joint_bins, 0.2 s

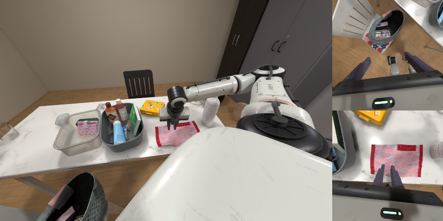R joints 76 91 -89 134 63 -82 96, 342 -421 854, 20 -23 -95, -76 -65 0, 22. L joints 127 39 -110 105 -62 88 -120, 420 170 1043, 0 0 -100, 0 -100 0, 128. Torso joints 332. Camera 121 -69 1312, 46 -62 -63, -80 -59 0

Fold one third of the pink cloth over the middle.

126 117 127 117 130 129 126 44 128 128 128 127 128 128 128 255 128
